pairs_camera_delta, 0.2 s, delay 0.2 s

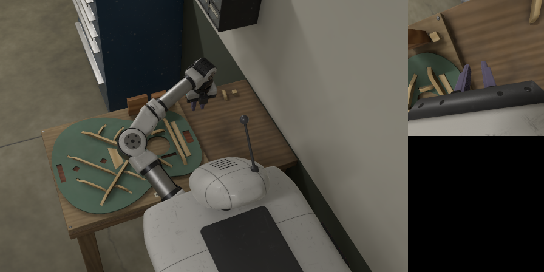R -24 -112 1813, -11 51 85, 94 -21 25, 24. Base. Camera 1404, 7 -62 -78

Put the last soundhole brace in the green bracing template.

position x=+58 y=-48 z=+43 rotation rx=+5.0 ry=+0.8 rz=+3.3 | base forward=+0 left=+0 turn_left=+0.0
